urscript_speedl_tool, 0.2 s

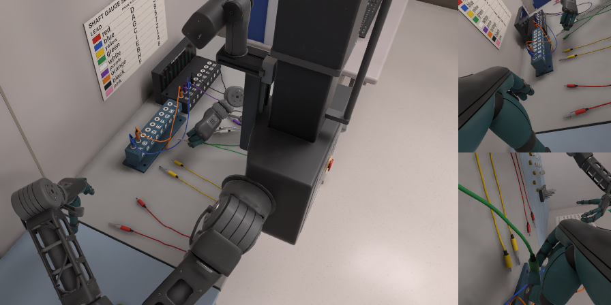R -101 1071 971, -70 71 6, -26 -17 -95, 2, tips 17 34 106, 18 57 108, 6 44 63, -10 42 56. L -350 922 589, 0 100 0, -10 0 -100, 96, tips 15 12 123, 21 -106 124, 4 -106 125, -13 -107 122. Base. Camera 1148, 3 76 65, 100 -3 0

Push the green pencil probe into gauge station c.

speedl(in_tool([-0.057, 0.017, -0.048, 0.05, 0.32, 0.61]), a=5) # right
rq_move(255) # right
set_thumb([0.000, 0.000, 0.000]) # right
set_index([0.000, 0.000, 0.000]) # right
set_middle([0.000, 0.000, 0.000]) # right
set_ring([0.000, 0.000, 0.000]) # right
speedl(in_tool([0.000, 0.000, 0.000, 0.00, 0.00, 0.00]), a=5) # left
rq_move(0) # left
set_thumb([0.000, 0.000, 0.000]) # left
set_index([0.000, 0.000, 0.000]) # left
set_middle([0.000, 0.000, 0.000]) # left
set_ring([0.000, 0.000, 0.000]) # left
set_base([0.000, 0.000, 0.00])
